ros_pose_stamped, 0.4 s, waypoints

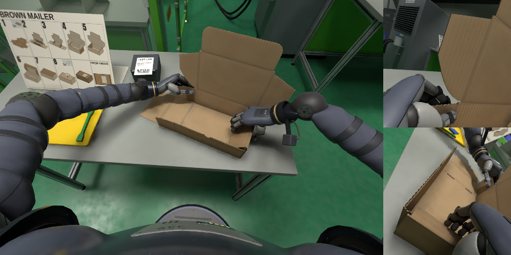R 430 -168 844, -1 1 -100, 37 93 0, 58, tips 15 13 125, 21 85 126, 4 86 126, -13 82 121, -27 84 109. L 603 36 863, -22 -89 -39, -87 36 -33, 0, tips 18 -45 122, 20 -58 125, 3 -52 125, -12 -47 119, -27 -53 110. Camera 117 4 1375, 53 3 -85, 6 -100 0
right_pose: {position: {x: 0.4303, y: -0.1677, z: 0.8443}, orientation: {x: -0.188, y: -0.982, z: -0.003, w: 0.003}}
right_gripper: {position: 0.0579}
right_thumb: {thumb_x: 0.0153, thumb_y: 0.0127, thumb_z: 0.1250}
right_index: {index_x: 0.0208, index_y: 0.0853, index_z: 0.1255}
right_middle: {middle_x: 0.0040, middle_y: 0.0858, middle_z: 0.1256}
right_ring: {ring_x: -0.0127, ring_y: 0.0824, ring_z: 0.1213}
right_little: {little_x: -0.0274, little_y: 0.0836, little_z: 0.1091}
left_pose: {position: {x: 0.6028, y: 0.0359, z: 0.8635}, orientation: {x: 0.388, y: -0.739, z: 0.412, w: 0.365}}
left_gripper: {position: 0.0000}
left_thumb: {thumb_x: 0.0184, thumb_y: -0.0455, thumb_z: 0.1224}
left_index: {index_x: 0.0199, index_y: -0.0583, index_z: 0.1245}
left_middle: {middle_x: 0.0035, middle_y: -0.0518, middle_z: 0.1249}
left_ring: {ring_x: -0.0115, ring_y: -0.0468, ring_z: 0.1194}
left_little: {little_x: -0.0270, little_y: -0.0532, little_z: 0.1096}

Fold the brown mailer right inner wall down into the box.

right_pose: {position: {x: 0.4279, y: -0.1736, z: 0.8433}, orientation: {x: -0.188, y: -0.982, z: -0.002, w: 0.004}}
right_gripper: {position: 0.0452}
right_thumb: {thumb_x: 0.0154, thumb_y: 0.0188, thumb_z: 0.1242}
right_index: {index_x: 0.0207, index_y: 0.0775, index_z: 0.1250}
right_middle: {middle_x: 0.0040, middle_y: 0.0788, middle_z: 0.1247}
right_ring: {ring_x: -0.0127, ring_y: 0.0814, ring_z: 0.1213}
right_little: {little_x: -0.0275, little_y: 0.0781, little_z: 0.1091}
left_pose: {position: {x: 0.6010, y: 0.0363, z: 0.8558}, orientation: {x: 0.392, y: -0.740, z: 0.406, w: 0.366}}
left_thumb: {thumb_x: 0.0117, thumb_y: -0.0739, thumb_z: 0.1051}
left_index: {index_x: 0.0198, index_y: -0.0360, index_z: 0.1142}
left_middle: {middle_x: 0.0054, middle_y: -0.0363, middle_z: 0.1161}
left_ring: {ring_x: -0.0114, ring_y: -0.0438, ring_z: 0.1178}
left_little: {little_x: -0.0271, little_y: -0.0531, little_z: 0.1096}
